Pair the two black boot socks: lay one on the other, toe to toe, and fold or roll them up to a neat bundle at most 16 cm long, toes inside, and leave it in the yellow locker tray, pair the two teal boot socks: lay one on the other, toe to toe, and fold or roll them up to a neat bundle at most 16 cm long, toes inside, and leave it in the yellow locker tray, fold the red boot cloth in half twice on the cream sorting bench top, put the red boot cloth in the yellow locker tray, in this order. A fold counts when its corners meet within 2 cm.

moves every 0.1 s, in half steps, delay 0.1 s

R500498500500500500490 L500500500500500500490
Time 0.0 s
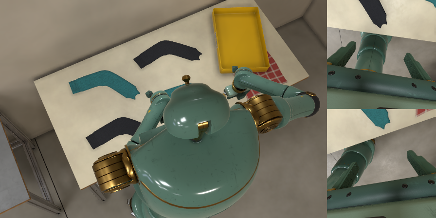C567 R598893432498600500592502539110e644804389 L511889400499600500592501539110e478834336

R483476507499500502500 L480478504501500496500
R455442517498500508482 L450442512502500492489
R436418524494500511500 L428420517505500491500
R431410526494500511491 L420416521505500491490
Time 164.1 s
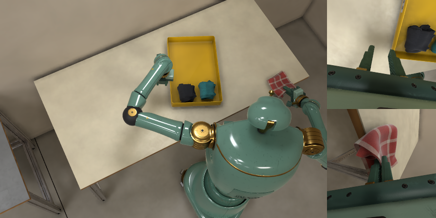C567 R689960481462556573474417550004e726938368 L513930466499600500600501497033e480878403

R499470504487500494500
hold
hold
hold
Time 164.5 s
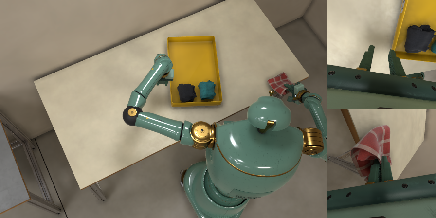C567 R688956481464563569471422556004e730935374 L513930466499600500600501497033e480878403

hold
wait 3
R504512495505500504500
R505524491511500506500e483514467
R506528489515500507500e479516460
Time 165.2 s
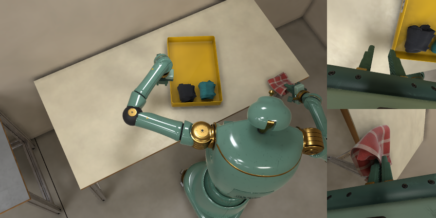C567 R689957481463562569472421555004e729935373 L513930466499600500600501497033e480878403

R506528489515500507500e482512463
R506528489515500507500
R503526490513500506521
R501510496509500505500
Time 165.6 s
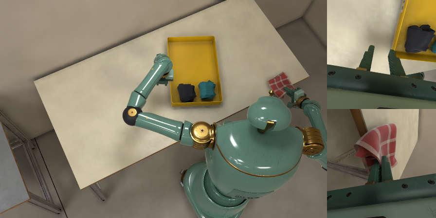C567 R690963479460552575476415546004e726937365 L513930466499600500600501497033e480879403

R499492504503500503540
R496482507500500500525
R497480503500500500520
R510480480
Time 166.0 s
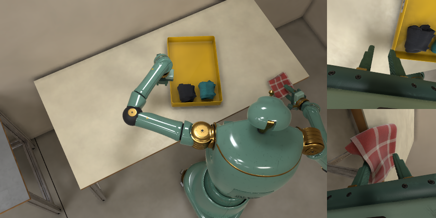C567 R690962479459549577477413543050e726937365 L513930466499600500600501497033e480879403

R523484455500500500519e520472456
R528484444e522464444
R528484446e521462448
R517490467e515472467
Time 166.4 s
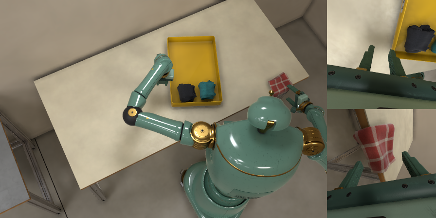C567 R693959472459548577478413543088e729932357 L514930466499600500600501497033e480879403

R506496489
hold
hold
hold
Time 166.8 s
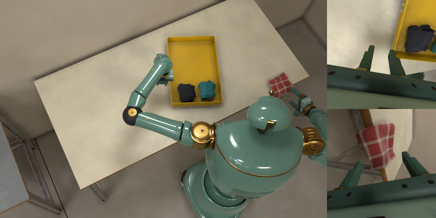C567 R695958468459548577478413543088e731929353 L513930466499600500600501497033e480878403

hold
hold
hold
hold
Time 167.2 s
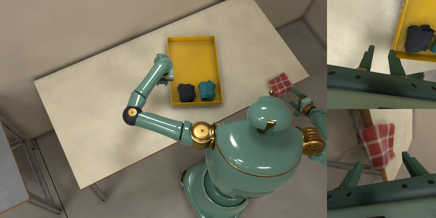C567 R696958468459548577478413543088e731929353 L513930466499600500600501497033e480878403

hold
hold
hold
hold
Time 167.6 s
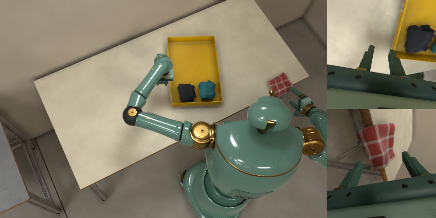C567 R696958468459548577478413543088e731929353 L513930466499600500600501497033e480878403

hold
hold
R494536511500500500515
R488570526500500500522
R480570538e467546538
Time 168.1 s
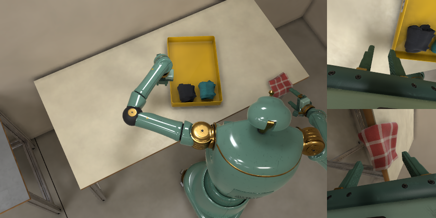C567 R695963469459548577478413543102e730930354 L513930466499600500600501497033e480878403

R475552545
R471532552
R471520554
R479518541
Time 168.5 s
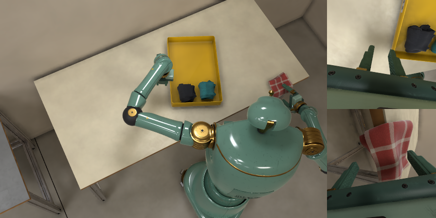C567 R689973480459548577478412543110e724939363 L513930466499600500600501497033e480879403

R488520526
R494524511
R498524506
R495514509
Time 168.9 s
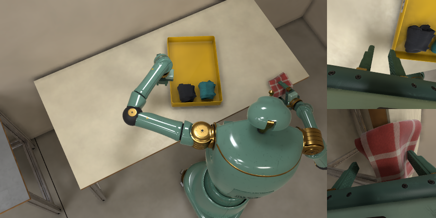C567 R687977485459548577478412543110e720942370 L513930466499600500600501497033e480879403

R491504514e483510514
R490504518
R493502517
R499486504
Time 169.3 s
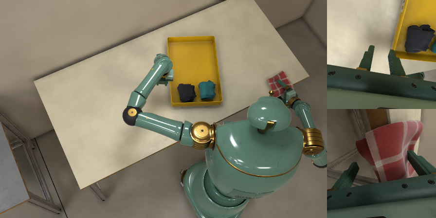C567 R685978488459547578478412542110e718944373 L513930466499600500600501497033e480878403

R505470491
R511464478
R513470471
R509482480
